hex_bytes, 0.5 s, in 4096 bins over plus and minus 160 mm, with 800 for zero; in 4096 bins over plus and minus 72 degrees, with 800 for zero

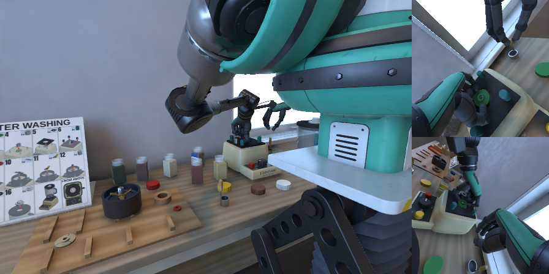R 305 193 942, -26 96 2, -96 -26 6, 10, tips 15 35 124, 21 59 125, 4 60 125, -12 60 122, -27 62 109. L 164 240 867, 0 100 0, 8 0 -100, 21, tips 17 -21 107, 17 -70 107, 6 -44 65, -10 -43 57, -22 -41 52. Base. Camera 343, -1 24 97, 100 3 0

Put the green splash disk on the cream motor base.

800800800800800800E5E800800800800800800800800800800800800800800800808808823800800800F09800800800800800800800800800800800800800800800800800800
